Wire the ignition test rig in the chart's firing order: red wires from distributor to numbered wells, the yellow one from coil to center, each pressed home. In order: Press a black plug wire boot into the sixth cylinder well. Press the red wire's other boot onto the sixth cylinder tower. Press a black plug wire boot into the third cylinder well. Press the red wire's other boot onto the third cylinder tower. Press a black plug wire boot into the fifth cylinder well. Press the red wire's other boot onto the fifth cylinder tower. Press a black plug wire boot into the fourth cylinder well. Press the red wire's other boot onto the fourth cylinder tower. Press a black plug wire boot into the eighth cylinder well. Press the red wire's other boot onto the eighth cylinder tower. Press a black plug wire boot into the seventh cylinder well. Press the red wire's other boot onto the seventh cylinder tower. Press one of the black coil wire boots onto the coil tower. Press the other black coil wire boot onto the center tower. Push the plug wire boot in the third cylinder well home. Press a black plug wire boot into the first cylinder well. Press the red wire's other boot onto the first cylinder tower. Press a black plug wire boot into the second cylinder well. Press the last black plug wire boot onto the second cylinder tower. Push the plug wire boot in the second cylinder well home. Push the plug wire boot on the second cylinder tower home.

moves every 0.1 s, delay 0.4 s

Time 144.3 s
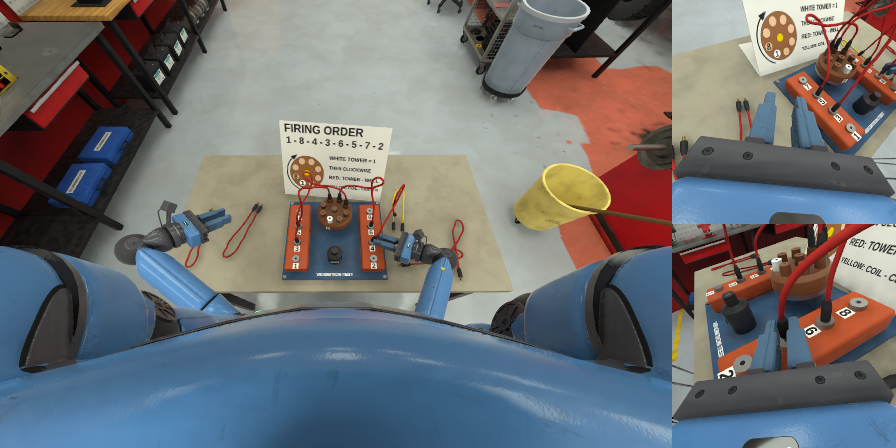C563 R535692330412524542542498591014e547656239 L414658337561545565572501431023e438656253 E500563

hold
hold
hold
hold
hold
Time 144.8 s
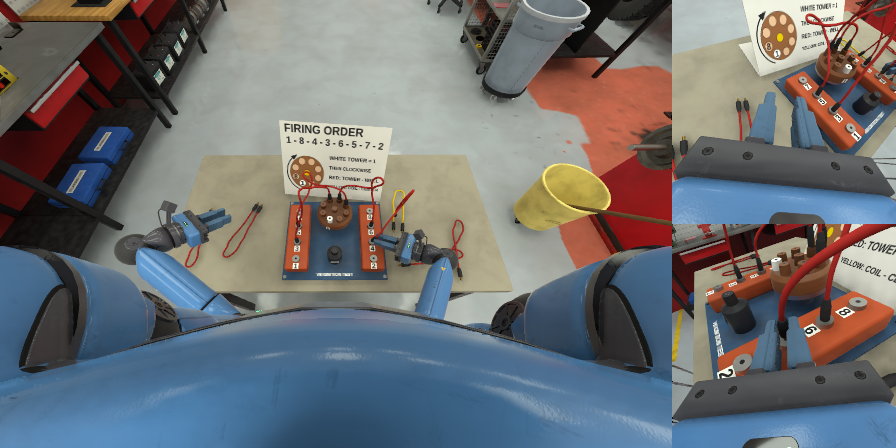C563 R535692330412524542543498590014e547656239 L414658337561545565572501431023e438656253 E500563

hold
hold
R497500501
R496495501
R493494502
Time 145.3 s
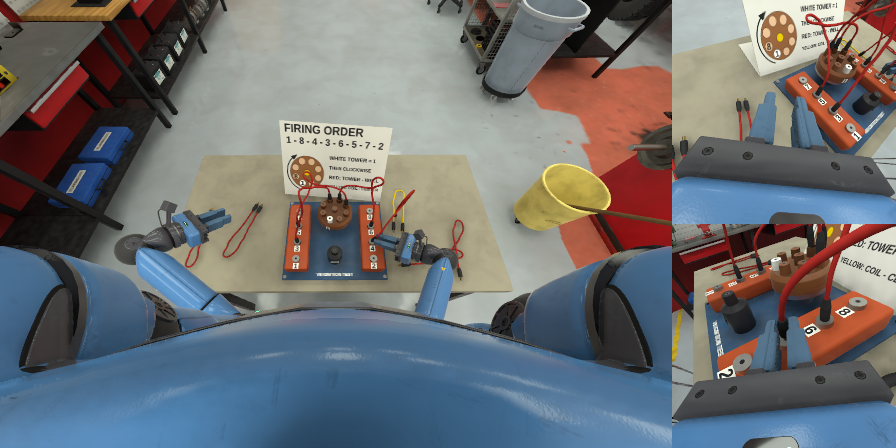C563 R535692330412524542543498590014e547656239 L414658337561545565572501431023e438656253 E500563

R493497503
R495502502
R498505501
R501504499
R502502498
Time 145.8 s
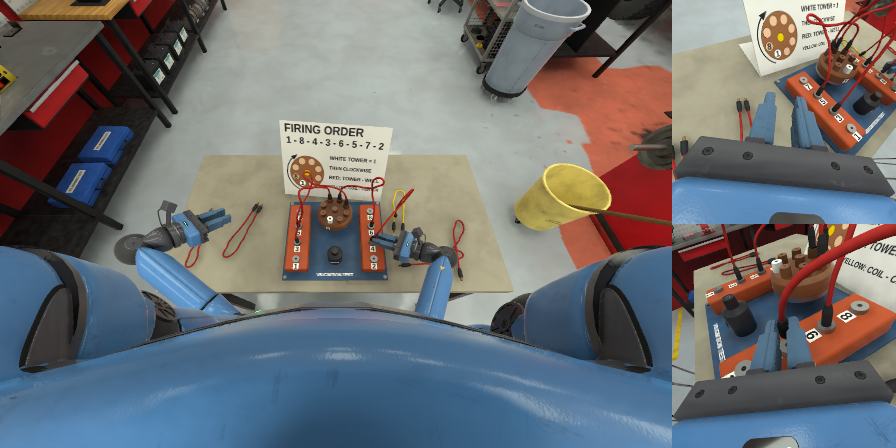C563 R534690330413526541542499591014e547656237 L414658337561546565572501431023e438656252 E500563

R502502500
R501502502
R499503502
R497503501
R499505500
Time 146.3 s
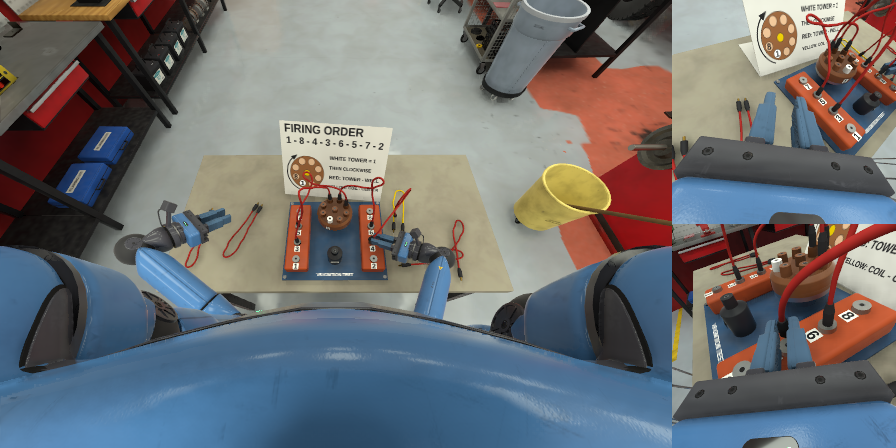C563 R533692330413525542543499590014e547656238 L414658337561546565572501431023e438656252 E500563

R502504500
hold
hold
hold
hold
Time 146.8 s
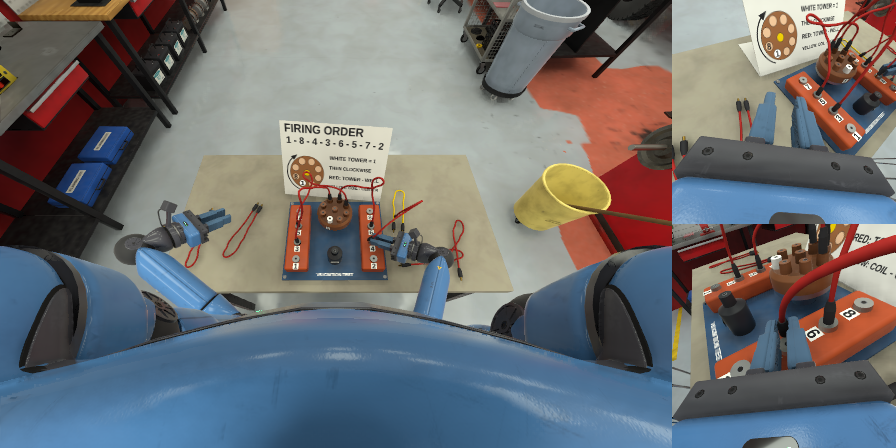C563 R533693330413526541542499591014e548656238 L414658337561546565572501431023e438656252 E500563

hold
R501485500
R502473500 L500500500
R501480499
hold
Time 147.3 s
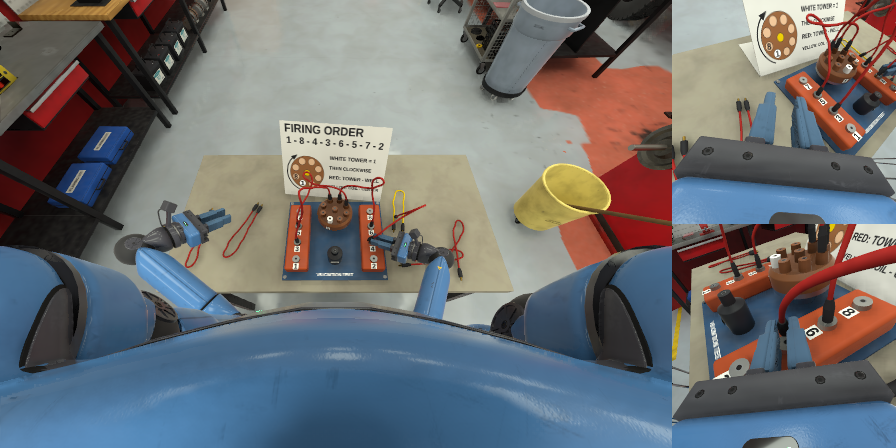C563 R533693330413526541543499590014e548656238 L414658337561546565572501431023e438656252 E500563

hold
hold
hold
hold
hold
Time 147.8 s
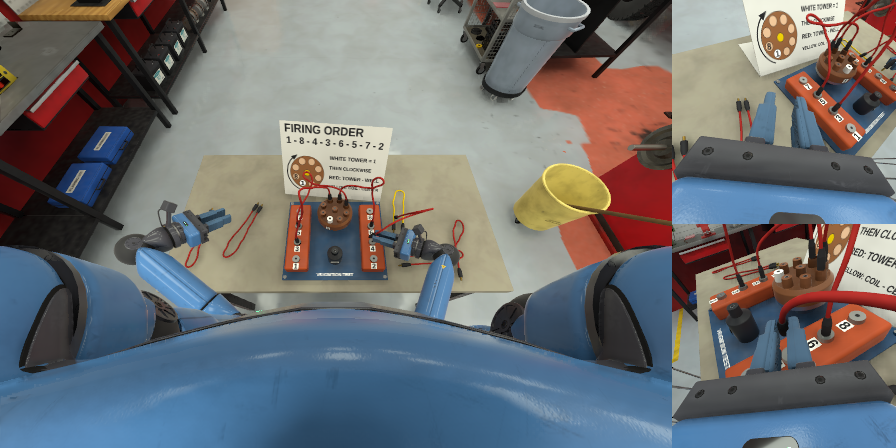C563 R533686330413526541543499590014e547656237 L414658337561545565572501431023e438656252 E500563

hold
hold
hold
hold
hold
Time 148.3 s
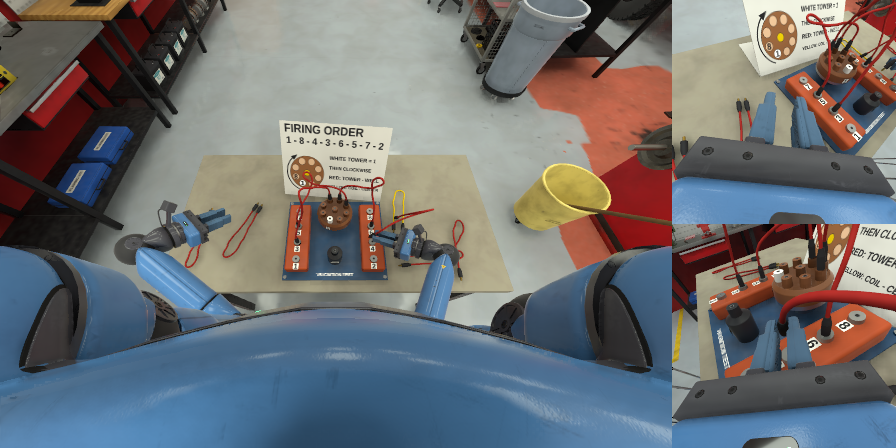C563 R533686330413526541543499591014e547656237 L414658337561546565572501431023e438656252 E500563

hold
hold
hold
hold
hold
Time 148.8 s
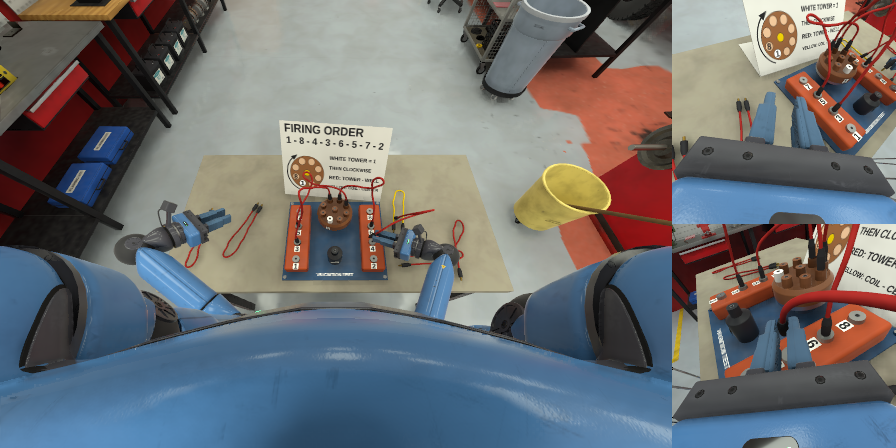C563 R533686330413526541543499591014e547656237 L414658337561546565572501431023e438656252 E500563

hold
hold
hold
hold
hold
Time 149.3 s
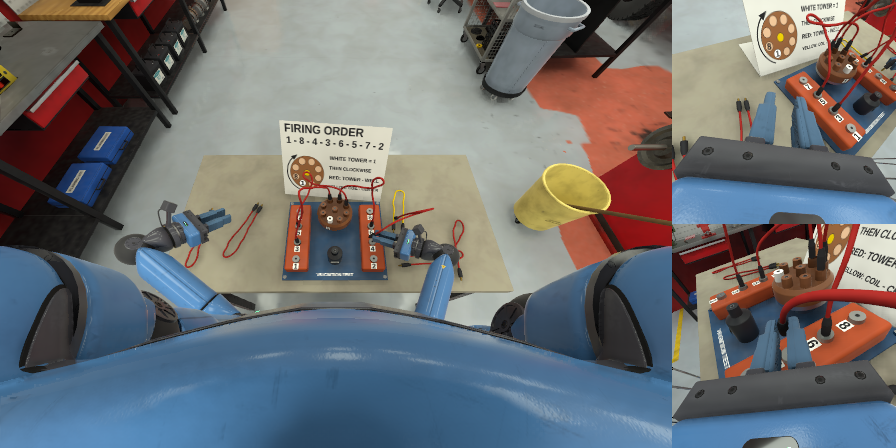C563 R533686330413526541543499591014e547656237 L414658337561546565572501431023e438656252 E500563

hold
hold
hold
hold
hold
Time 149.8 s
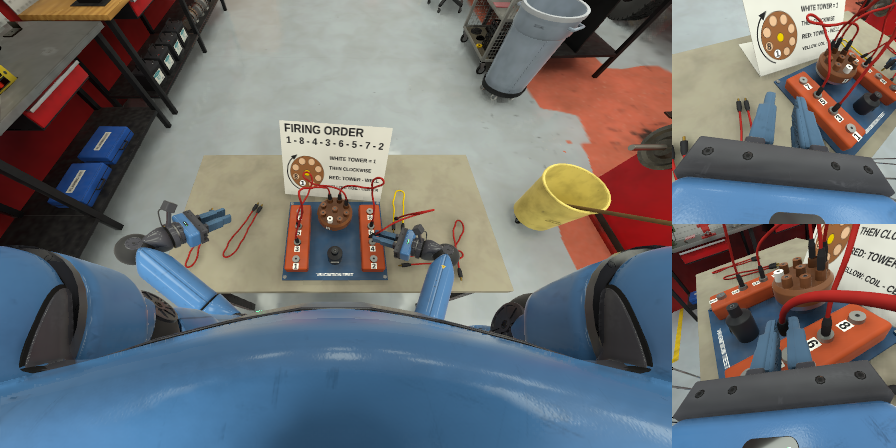C563 R533686330413526541543499591014e547656237 L414658337561546565572501431023e438656252 E500563

hold
hold
hold
hold
hold
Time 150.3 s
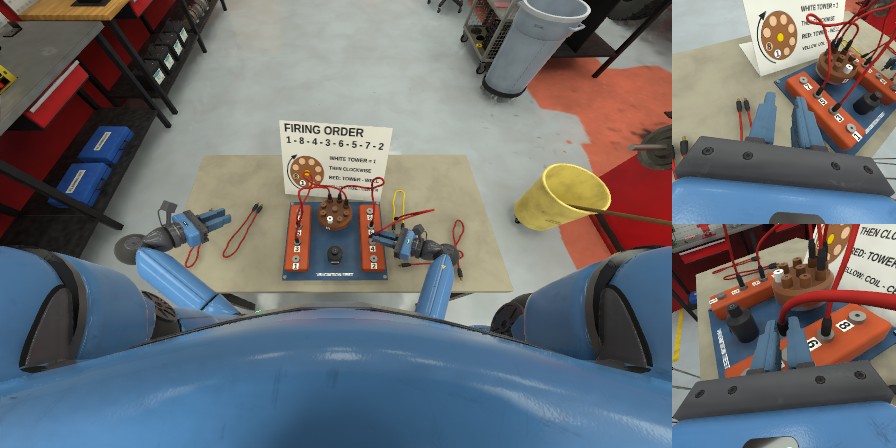C563 R533686330413526541543499591014e547656237 L414658337561546565572501431023e438656252 E500563

hold
hold
hold
hold
hold
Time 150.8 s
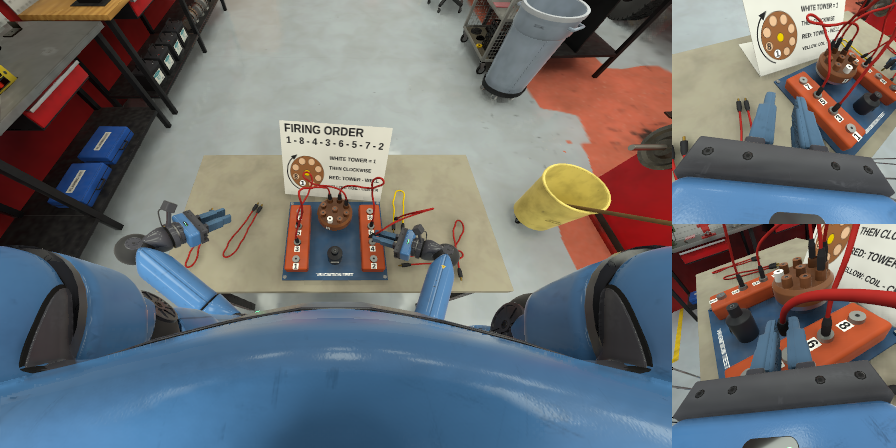C563 R533686330413526541543499591014e547656237 L414658337561546565572501431023e438656252 E500563

hold
hold
hold
hold
hold
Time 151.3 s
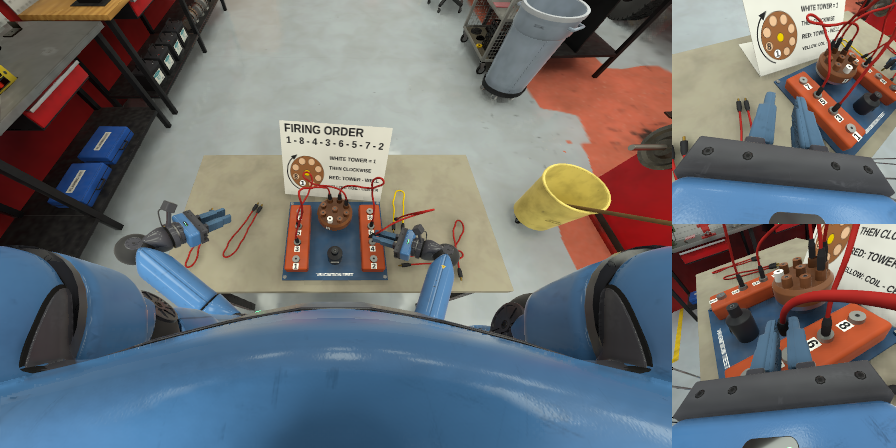C563 R533686330413526541543499591014e547656237 L414658337561546565572501431023e438656252 E500563

hold
hold
R501498502501501501500
R505488509503505505500
R511478517505510511500
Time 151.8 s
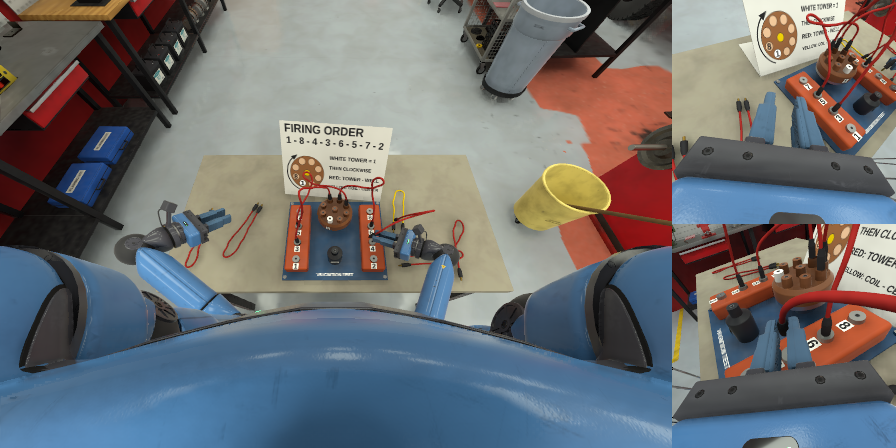C563 R533686330413526541543499591014e547656237 L414658337561546565572501431023e438656252 E500563

R519480524506515515500
R525487528506519517500
R530493528505521516500
R534498527503522515500
R536504526501523514500
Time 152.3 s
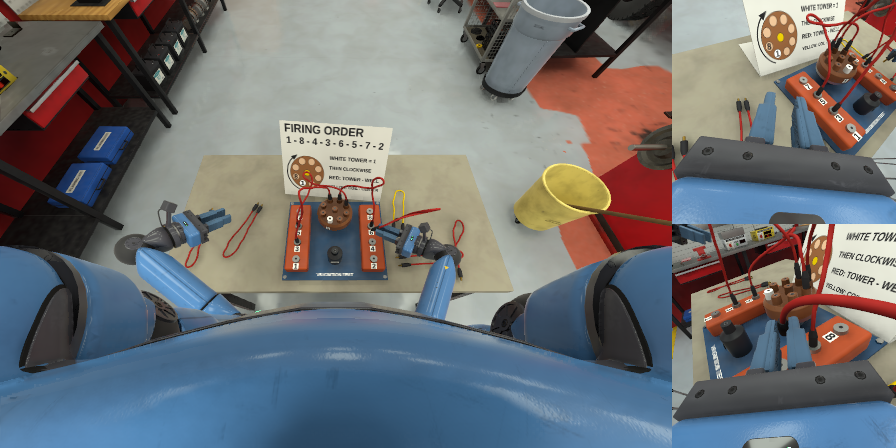C563 R537680335415513552552499585014e547656237 L414658337561546565572501431023e438656252 E500563

R536509524499524513500
R535513521496524512500
R533517520493523511500
R527521519490522510500
R521523518488521509500
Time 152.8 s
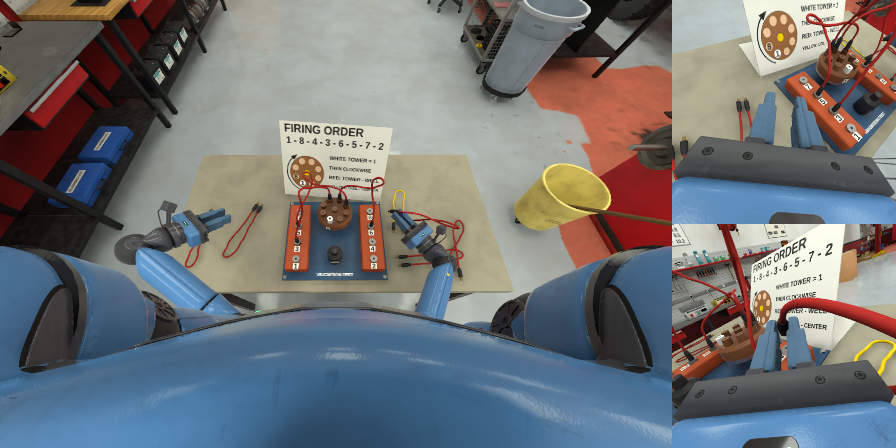C563 R554679350443488581580514559014e548656240 L414658337561546565572501431023e438656252 E500563

R513522517486520507500
R506519515485518506500
R500514511485516505500
R496509509486516504500
R493502506488516504500
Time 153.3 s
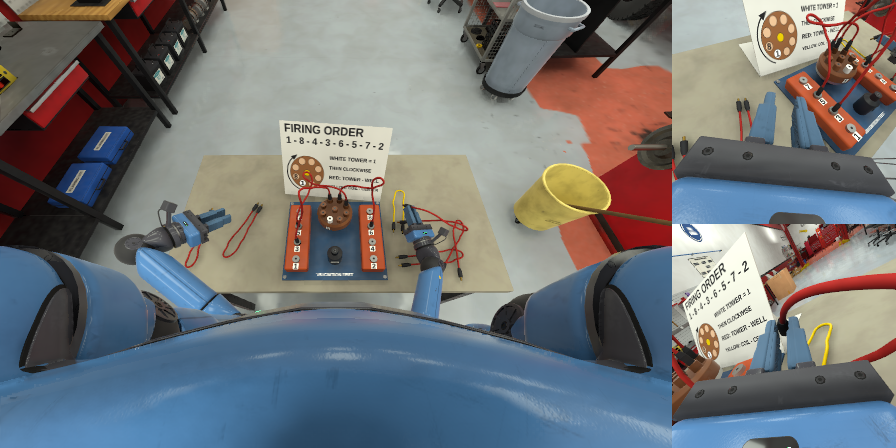C563 R568689361483496598591537518014e548656239 L414658337561546565572501431023e438656252 E500563

R492497503489516504500
R494494500490516504500
R497491499491517505500
R500491499491518507500
R504494498490519509500
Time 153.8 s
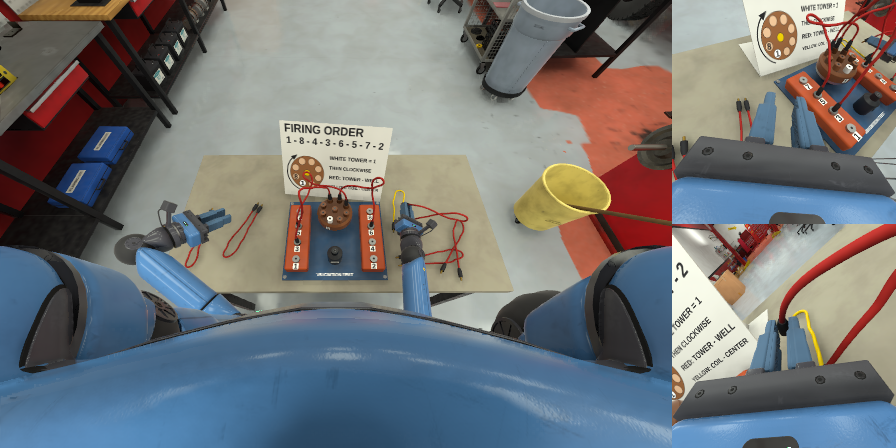C563 R567694366513521597586546479014e550656235 L414658337561546565572501431023e438656252 E500563

R508500496488519512500
R510505494487518514500
R512510492486517516500
R513514489485516517500
R514516487485515518500
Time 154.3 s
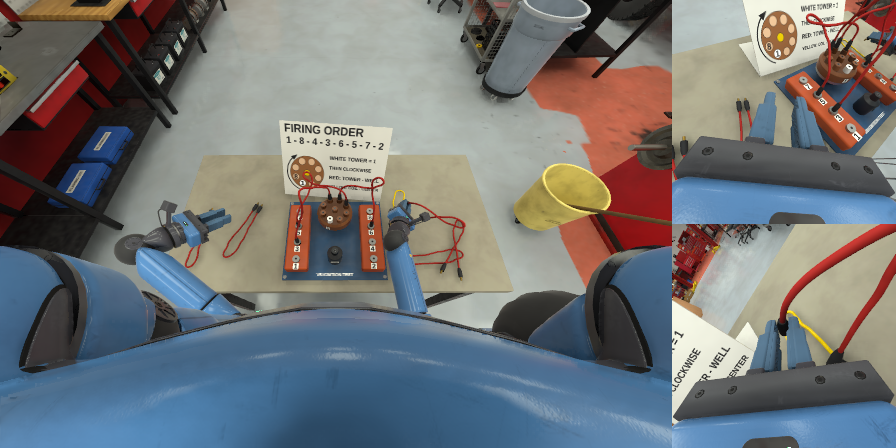C563 R566690366539542582566549443014e553656238 L414658337561546565572501431023e438656252 E500563

R513516485485514519500
R511516482485513520500
R509514480485512520500
R507511479486512521500
R505509479487511522500
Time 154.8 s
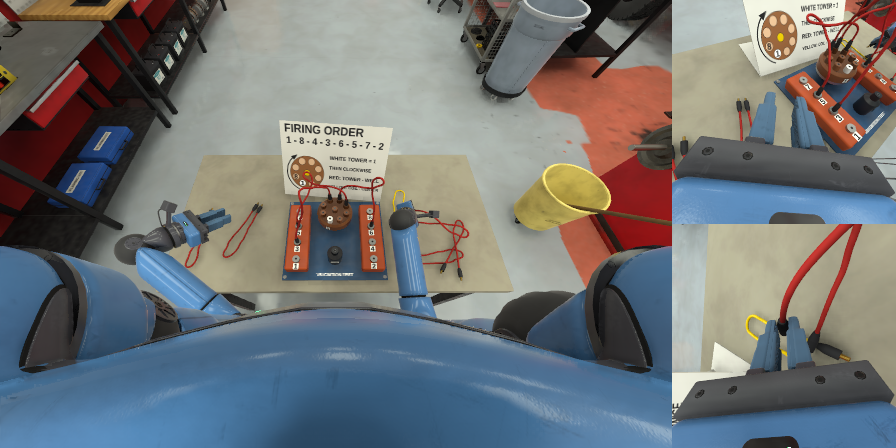C563 R573696360541574553528545415014e552656248 L414658337561546565572501431023e438656252 E500563

R503507479487509523500
R502505478488508523500
R502504478489507524500
R502505479490506524500
R502511484493505519500
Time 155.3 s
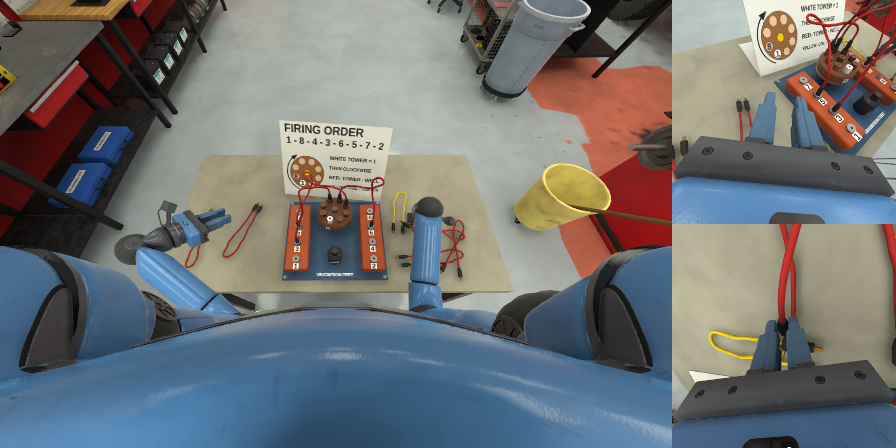C563 R577703349514596524493526404014e554656256 L414658337561546565572501431023e438656252 E500563

R502518490496503513500
R501513495498501506500
hold
R499503499
R499503500500500500500
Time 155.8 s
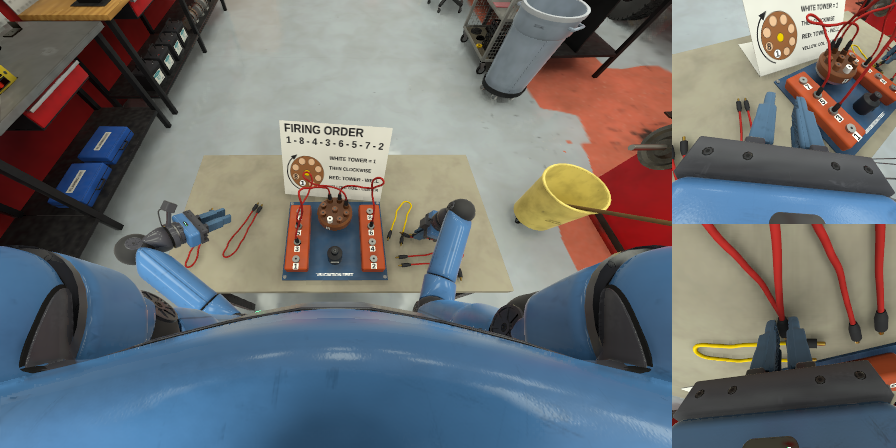C563 R578707339475596509476503403014e559655262 L414658337561546565572501431023e438656252 E500563

hold
hold
hold
hold
hold
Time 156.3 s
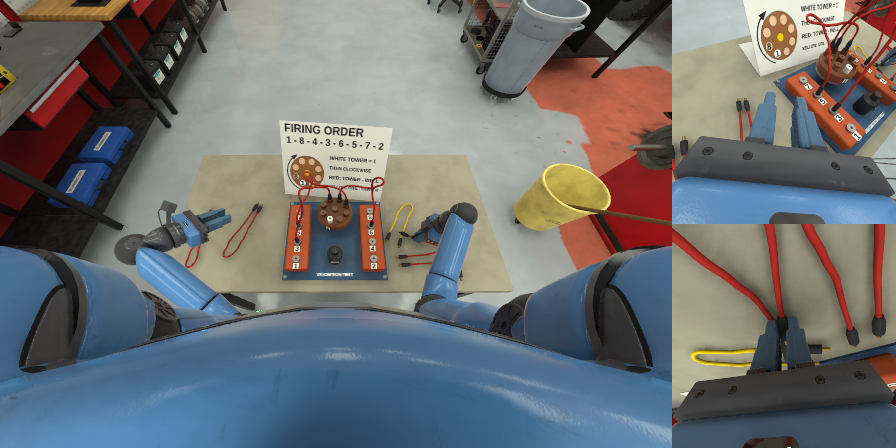C563 R579709339471595508475501403013e560655262 L414658337561545565572501431023e438656252 E500563

hold
R500500500500500500515
R500500500500500500510
hold
hold
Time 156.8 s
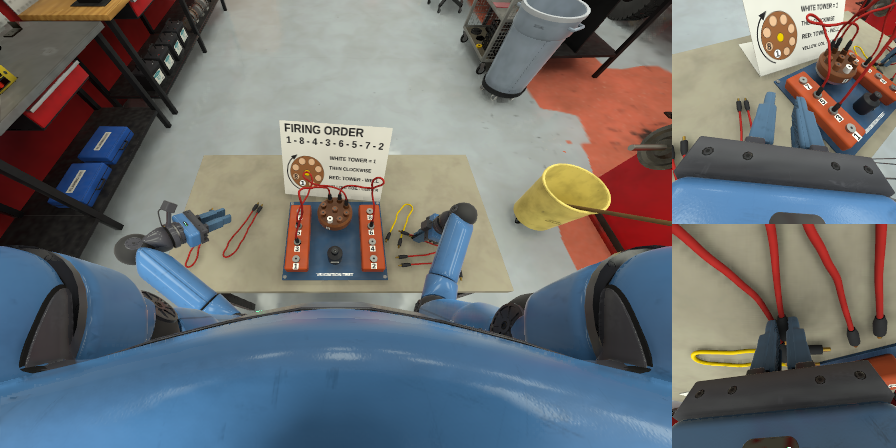C563 R579709339471595508475501403013e560655262 L414658337561546565572501431023e438656252 E500563

hold
hold
R500494500
R501482499
R502474499
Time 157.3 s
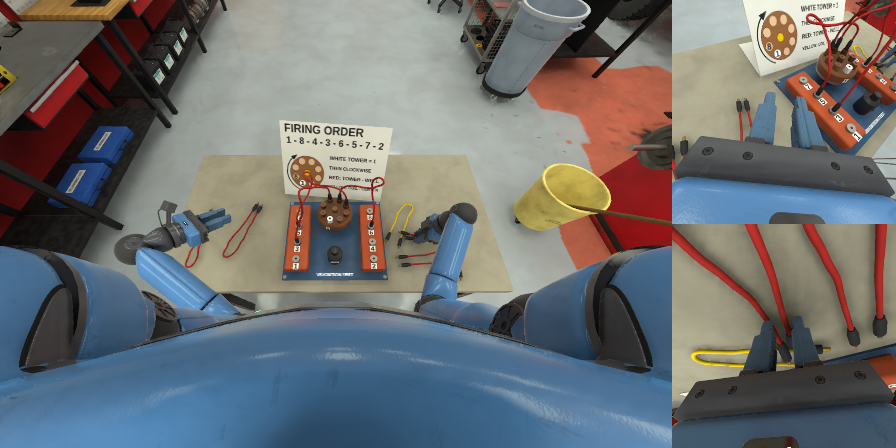C563 R579709339471595508475501403023e560655262 L414658337561546565572501431023e438656252 E500563

R502471499
R501478499
R501490500
hold
hold
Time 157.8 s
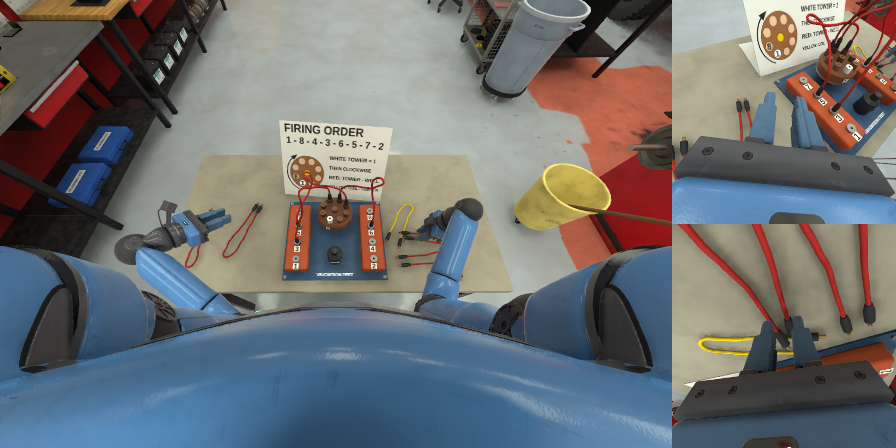C563 R579701338471595508475501403023e560655262 L414658337561546565572501431023e438656252 E500563

hold
R501494500498500494500
R502487499497500489500
R502485499497500488500
R503486499496500487500
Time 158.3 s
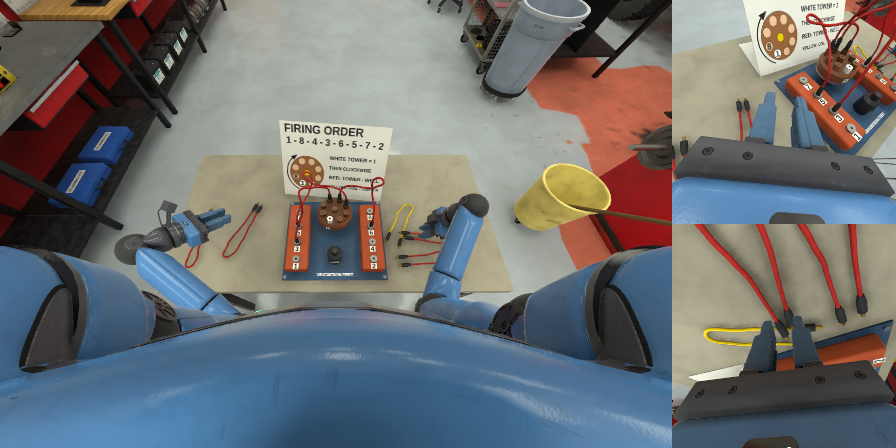C563 R579696338471595508475501403023e560655263 L414658337561546565572501431023e438656252 E500563

R503485499496500487500
R503486499497500489500
R502492499498500493500
hold
hold
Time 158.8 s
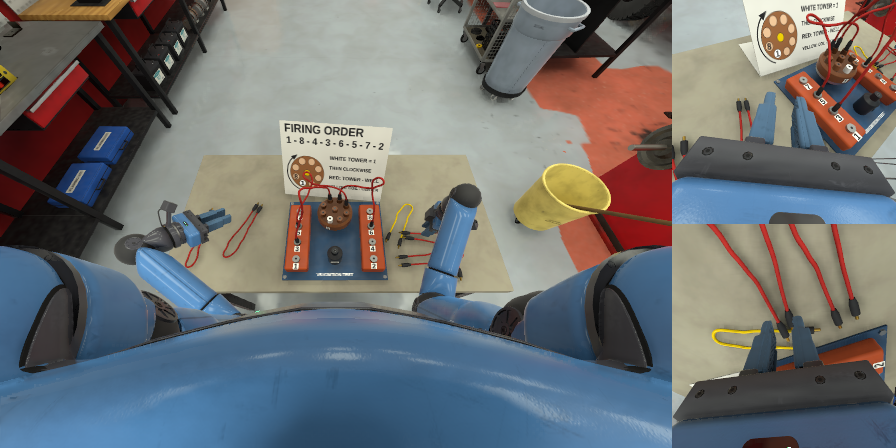C563 R581690338492600502475500403023e559654264 L414658337561546565572501431023e438656252 E500563

hold
R500512499501499503495
R499524498502497506500
R498527498502497508500
R499526499502497508500
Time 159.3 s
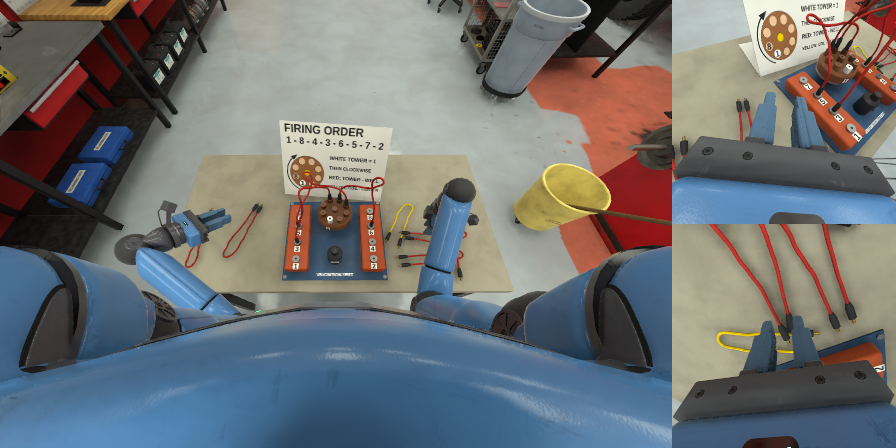C563 R581687338500600500475500403023e558654265 L414658337561546565572501431023e438656252 E500563

R499527499502497507500
R499526499501498506500
R499519500501498504500
R499513501
R498512501
